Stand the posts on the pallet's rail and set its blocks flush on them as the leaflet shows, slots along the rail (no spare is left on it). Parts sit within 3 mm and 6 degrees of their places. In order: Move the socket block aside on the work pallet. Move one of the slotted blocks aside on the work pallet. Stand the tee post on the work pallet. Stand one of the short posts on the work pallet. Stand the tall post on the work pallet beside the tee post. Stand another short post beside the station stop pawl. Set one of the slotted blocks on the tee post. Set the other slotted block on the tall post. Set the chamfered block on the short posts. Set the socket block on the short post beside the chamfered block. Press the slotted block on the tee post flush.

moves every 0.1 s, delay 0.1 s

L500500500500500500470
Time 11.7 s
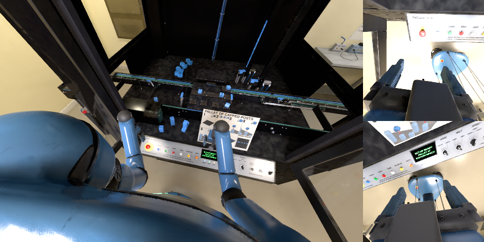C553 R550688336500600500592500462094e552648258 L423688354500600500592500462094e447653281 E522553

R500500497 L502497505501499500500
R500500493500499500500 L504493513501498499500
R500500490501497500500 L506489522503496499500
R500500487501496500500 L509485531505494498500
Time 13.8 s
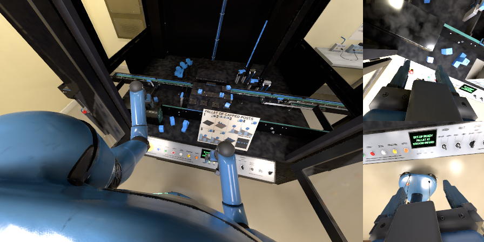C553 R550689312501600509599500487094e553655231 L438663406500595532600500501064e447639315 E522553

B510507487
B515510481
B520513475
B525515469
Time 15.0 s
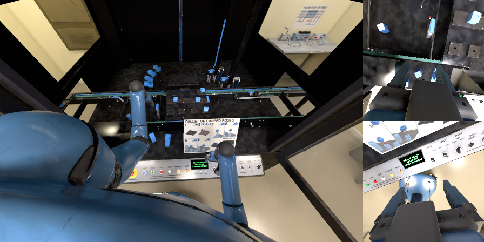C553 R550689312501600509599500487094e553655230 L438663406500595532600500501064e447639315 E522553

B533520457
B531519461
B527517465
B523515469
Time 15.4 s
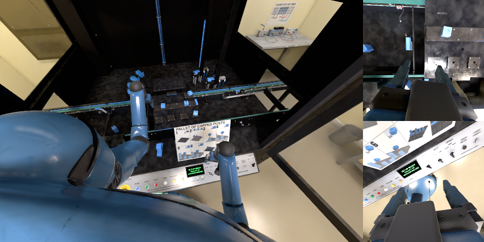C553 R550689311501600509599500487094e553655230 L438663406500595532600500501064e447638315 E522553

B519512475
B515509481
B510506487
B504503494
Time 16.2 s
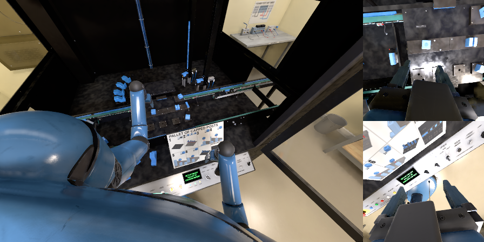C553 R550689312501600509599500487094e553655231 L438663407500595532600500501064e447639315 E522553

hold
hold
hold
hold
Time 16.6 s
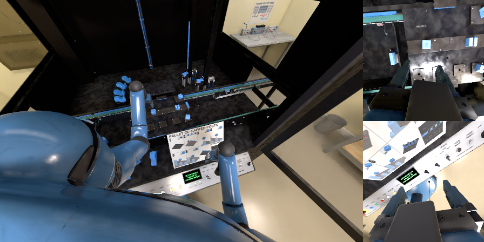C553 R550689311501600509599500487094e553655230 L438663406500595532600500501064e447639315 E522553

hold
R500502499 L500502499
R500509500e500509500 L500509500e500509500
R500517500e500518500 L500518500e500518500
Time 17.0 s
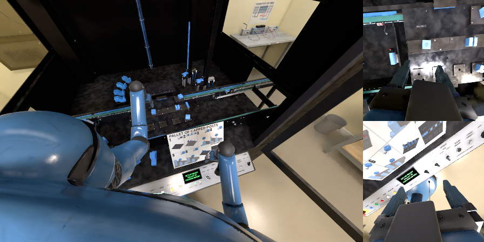C553 R550690312501600509599500487094e553656230 L438663407500595532600500501064e447640315 E522553

R500523500e500522500 L500524501e500522500
R500525501e500521499 L500525501e500522499
R500524500e500521499 L500523500e500521499
R500520499e500520500 L500520499e500521500
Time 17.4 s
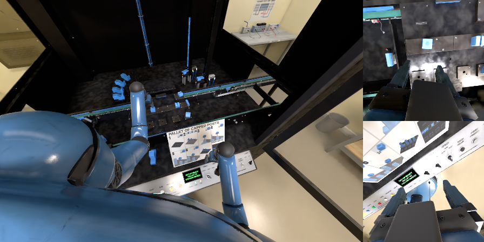C553 R550691311501600508599500487094e553655230 L438664406500595532600500501064e447639314 E522553

R500519500e500520500 L500519499e500520500
R500519500e500520500 L500519499e500520500
R500519500e500520500 L500519500e500520500
R500515500e500520502 L500515500e500519502
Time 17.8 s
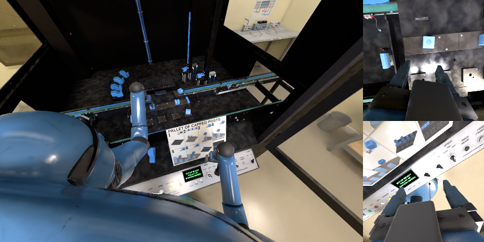C553 R550691312501600509599500487094e553656230 L438664406500595532600500501064e447640314 E522553

R500507500e500514502 L500507500e500512502
hold
hold
hold
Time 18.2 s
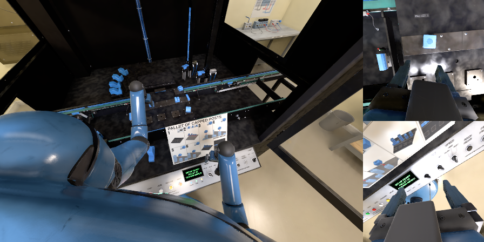C553 R550689312501600509599500487094e553655230 L438662406500595532600500501064e447638315 E522553

hold
L502501508501498500500
L503502518503496500500
L504503526506494501500
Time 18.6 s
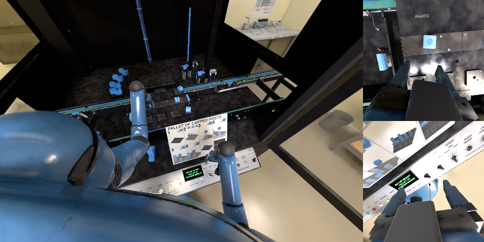C553 R550689312501600509599500487094e553655231 L438663408500595532600500502064e447638316 E522553

L504503529507492501500
L504502527506492501500
L504502521504494501500
L502501511503497500500
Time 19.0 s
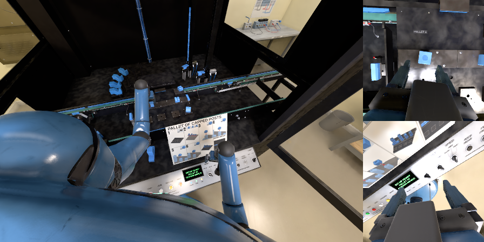C553 R550689312501600509599500487094e553655230 L440664419495592540599500512064e449635320 E522553

hold
hold
hold
L499508502
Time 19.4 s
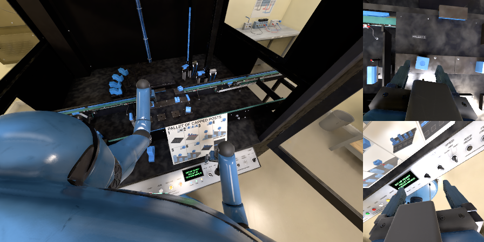C553 R550689312501600509599500487094e553655230 L441664422494591542599500515064e450634321 E522553

L499516504
L499520505500501500500
L499520505
L499516504
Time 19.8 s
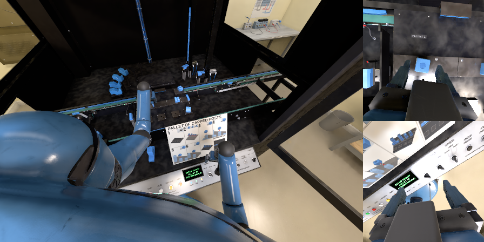C553 R550689312501600509599500487094e553655230 L440670424494591542599500514064e449634321 E522553

L499511502
L500506501
L500502500
hold
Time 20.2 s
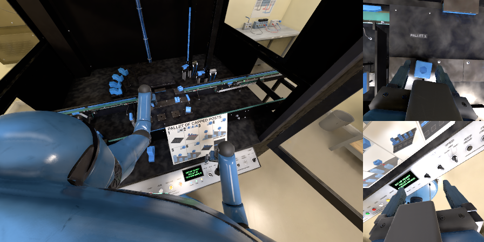C553 R550689312501600509599500487094e553655230 L440676425494591542599500514064e449634322 E522553

L500499500500500501460
L500500500500500500460
L500500500500500500460
hold
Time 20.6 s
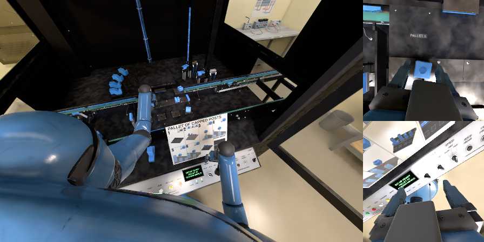C553 R550689312501600509599500487094e553655230 L440676425494591542599500514064e449634322 E522553

L500499499500500500460
L500499499500500500460
L500500500500500500490
L500500500500500500490
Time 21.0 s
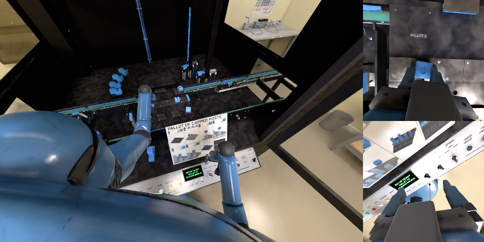C553 R550689312501600509599500487094e553655230 L440676425494591542599500514037e449634321 E522553

L500499500500500500490
L500495500
L500491500
L500487500
L500486500
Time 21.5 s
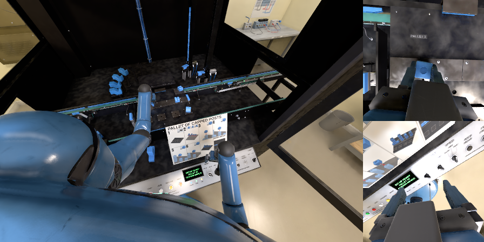C553 R550689312501600509599500487094e553655230 L440674425494591542599500514037e449633322 E522553

L500491500
hold
L500499500
hold
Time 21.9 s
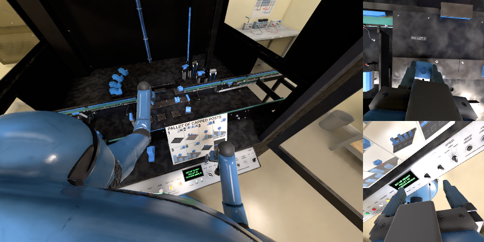C553 R550689312501600509599500487094e553655230 L440670425494591542599500514037e449633322 E522553

L502499499
L510500495
L520500490500499500500
L532500485500497500500
L540500481500496500500
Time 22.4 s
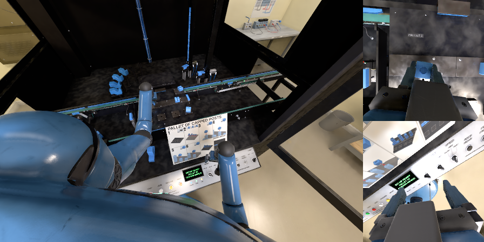C553 R550689312501600509599500487094e553655230 L446670422493591542599500515037e453636319 E522553

L546501479500496500500
L547501478500496500500
L547501478499496500500
L546500479499496500500
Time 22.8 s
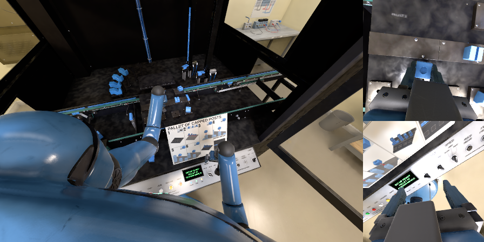C553 R550689312501600509599500487094e553655230 L466671413490590542598500522037e462640312 E522553

L542500481500496500500
L538501482500497499500
L531504486
L523507489500499500500
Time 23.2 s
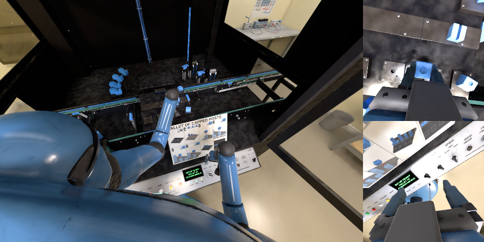C553 R550689312501600509599500487094e553655230 L484671405489591541596500527037e468642307 E522553

L513510493
L506510497500499500527
L502506499
L501502500
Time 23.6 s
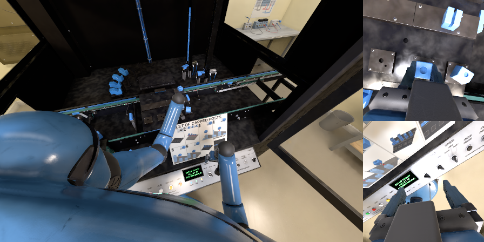C553 R550689312501600509599500487094e553655230 L489675402488591541596500528037e469643306 E522553

hold
hold
hold
hold
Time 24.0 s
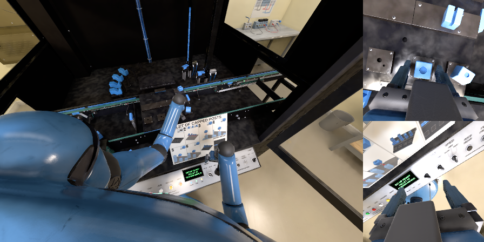C553 R550689312501600509599500487094e553655230 L489675402488591541596500528064e469643306 E522553

hold
L500489498
L501480499
L503478511500501500500
L503480524501502500500
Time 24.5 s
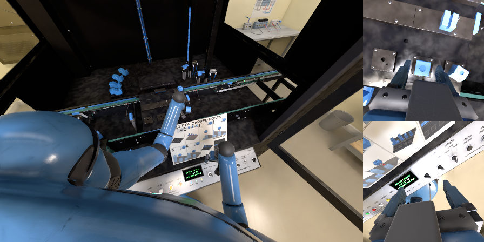C553 R550689312501600509599500487094e553655230 L489670402488590541596500528064e470642307 E522553

L503486538503503501500
L504493548504505501500
L504496550504505501500
L503497546504505501500
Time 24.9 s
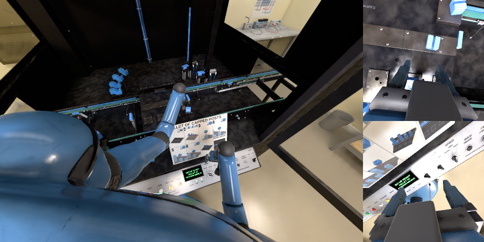C553 R550689311501600509599500487094e553655230 L491665423489588546598500522064e473631322 E522553

L503497537503504500500
L502497526503502500500
L500498513502501500500
L500500504
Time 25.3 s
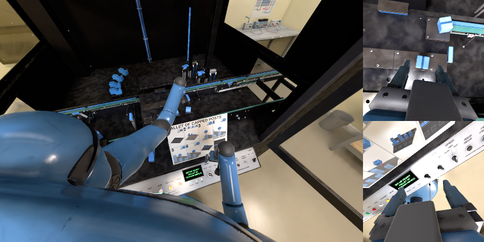C553 R550689312501600509599500487094e553655230 L492664435491587549598500518064e474622330 E522553

hold
hold
L499508502
L499516505500499500500
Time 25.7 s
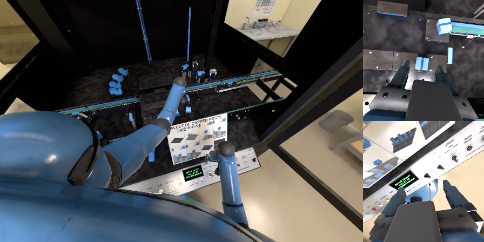C553 R550689312501600509599500487094e553655230 L492664435491587549598500518064e474622330 E522553

L499520506
L499519506500499500500
L499516505
L499512503
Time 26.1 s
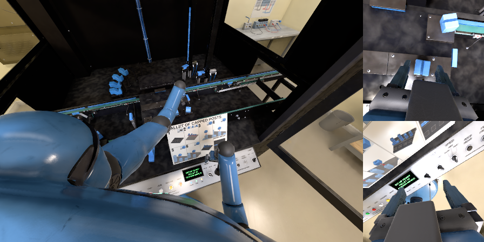C553 R550689312501600509599500487094e553655230 L492673438490587549598500519064e474619332 E522553

L499506501
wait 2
L500500500500500500460
L500500500500500500460
L500499500500500500460
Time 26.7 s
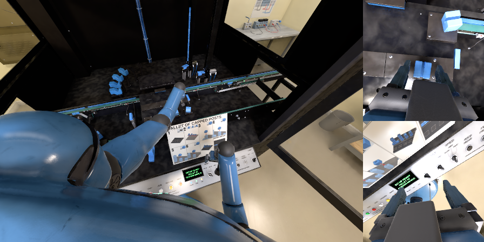C553 R550689312501600509599500487094e553655230 L492676438490587549598500519064e475618333 E522553

hold
L500500500500500500460
L500500500500500500460
L500500499500500500490
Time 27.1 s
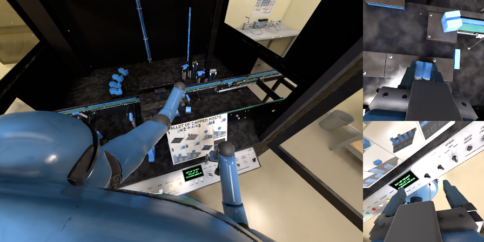C553 R550689312501600509599500487094e553655230 L492676438490587549598500519037e475618333 E522553

L500500499500500500490
L500499500500500500490
L500495500
L500491500
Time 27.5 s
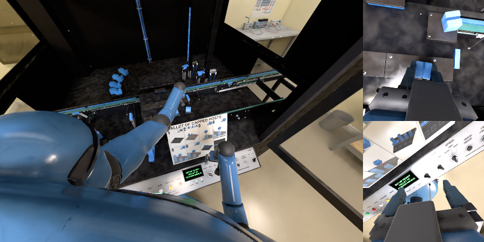C553 R550689312501600509599500487094e553655230 L492675438490587549598500519037e475618333 E522553

L500488500
L500486500
L500490500
hold
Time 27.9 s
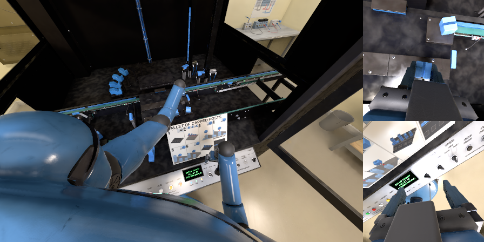C553 R550689312501600509599500487094e553655230 L492670438490587549598500519037e474618333 E522553

hold
hold
L495500492500503500500
L488500483500507500500
L483501475500512500500
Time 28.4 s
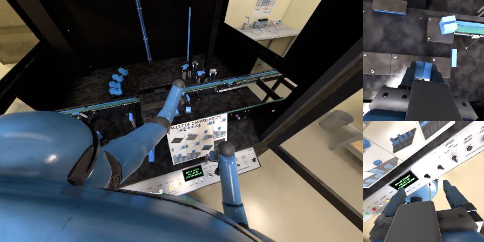C553 R550689311501600509599500487094e553655230 L490670436492587549599500516037e473620331 E522553

L481500472500516500500
L482500472500517500500
L483500474500518500500
L484501476500518500500
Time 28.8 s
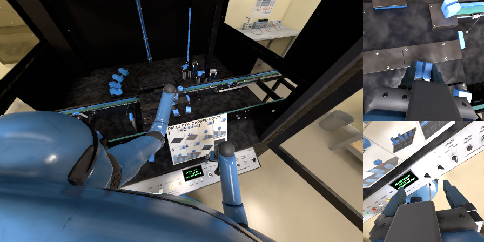C553 R550689312501600509599500487094e553655230 L483670425504587550600500493037e466634320 E522553

L485501476499518500500
L485501476499518500500
L485501476500518500500
L484500475500518500500
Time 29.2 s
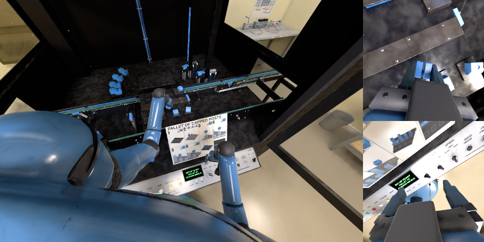C553 R550689312501600509599500487094e553655230 L475671412519587546593500462037e457643309 E522553

L484500475500517500500
L483501474500517500500
L483501472500517500500
L484504475499514500500
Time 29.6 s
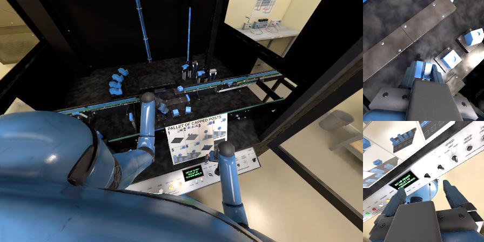C553 R550689312501600509599500487094e553655230 L467671401530586540580501439037e452646302 E522553

L487507480499511500500
L492509488500506500500
L496511494500503500527
hold
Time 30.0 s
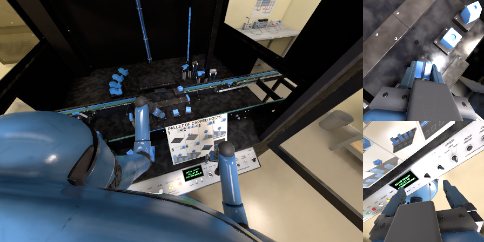C553 R550689312501600509599500487094e553655230 L463674395534587536573500431037e450648299 E522553

L500502500
hold
hold
hold
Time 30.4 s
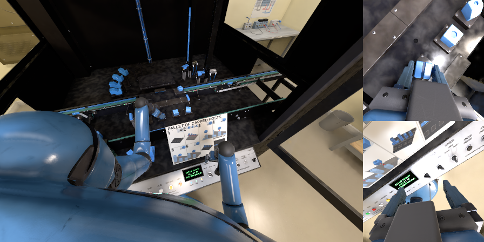C553 R550689312501600509599500487094e553655230 L463675395535587536572500431061e450648298 E522553

hold
hold
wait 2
L499489498
L496480495500499500500
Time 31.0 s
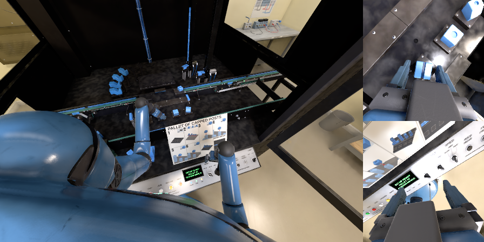C553 R550689312501600509599500487094e553655230 L463675395535587536572500431064e450648298 E522553

L493478486499497501500
L490483475498494502500
L488494465496489503500
L487506459495485503500
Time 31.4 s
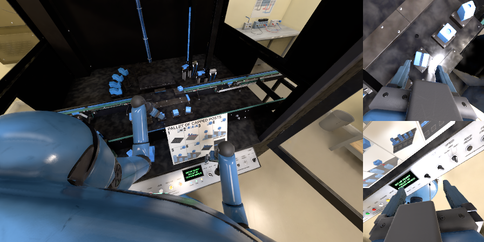C553 R550689312501600509599500487094e553655230 L459667385528589537579500438064e450650292 E522553

L488513459494483503500
L489515462493483503500
L490516465493483503500
L490517467493483503500
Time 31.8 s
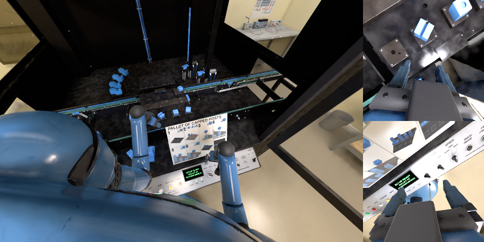C553 R550689312501600509599500487094e553655230 L454673368515593534592499461064e452654277 E522553

L491517467493483503500
L491516466493484502500
L491516465494484501500
L491517464494484501500
